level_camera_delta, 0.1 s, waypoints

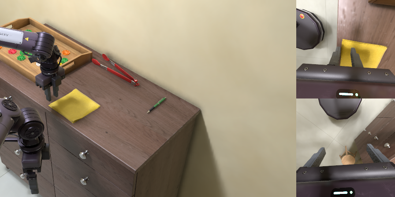R -245 923 690, 0 100 0, -13 0 99, 110. L -295 1022 1151, 0 100 -1, 61 1 80, 26. Camera 1079, 6 65 75, 100 -9 0

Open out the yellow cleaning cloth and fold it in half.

R500500500500500500500 L501528499501500500500
